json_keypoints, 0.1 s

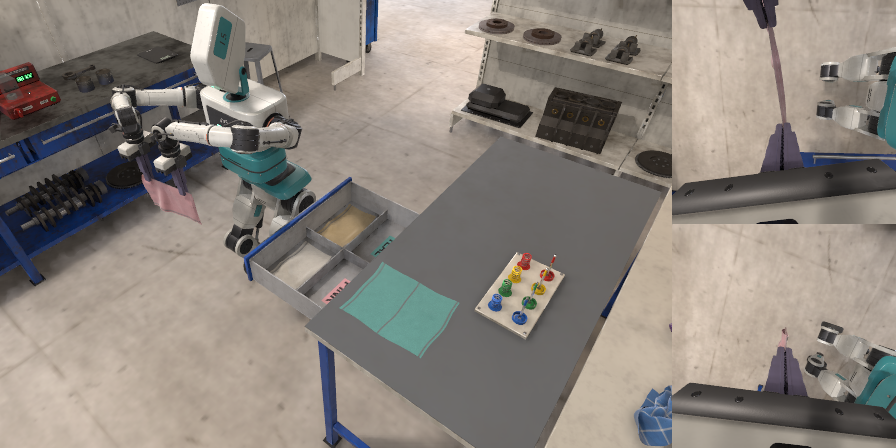R 445 -126 1012, 0 0 -100, -98 -18 0, 2. L 416 47 1011, 0 0 -100, -98 -17 0, 2. Base. Camera 1070 1345 2052, -56 -48 -67, -64 77 -2
{"right": {"points": [445.5, -126.2, 1132.2, 456.1, -124.3, 1012.2, 434.4, -128.2, 1012.2]}, "left": {"points": [415.8, 46.5, 1130.7, 404.8, 44.7, 1010.7, 426.4, 48.5, 1010.6]}, "base": [0.0, 0.0, 0.000]}

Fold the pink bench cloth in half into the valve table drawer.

{"right": {"points": [445.1, -126.0, 1132.4, 455.6, -124.3, 1012.4, 434.1, -128.1, 1012.4]}, "left": {"points": [415.5, 46.3, 1130.8, 404.7, 44.7, 1010.9, 425.7, 48.4, 1010.8]}, "base": [-0.1, 0.0, 0.000]}
